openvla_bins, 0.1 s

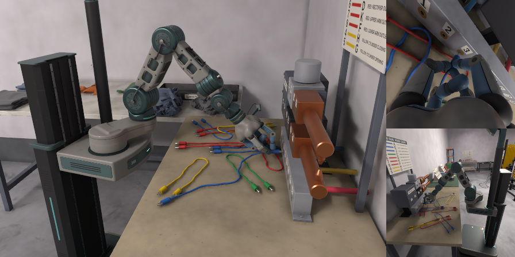R 282 80 1257, 68 71 17, -17 38 -91, 3, tips 0 -12 158, 19 0 156, 0 9 156, 23 0 98. Base. Camera 601, -2 -93 -38

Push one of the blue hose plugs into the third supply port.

130 129 128 128 128 128 0 128 128 128 128 128 128 128 128 128 128 128 128 128 128 128
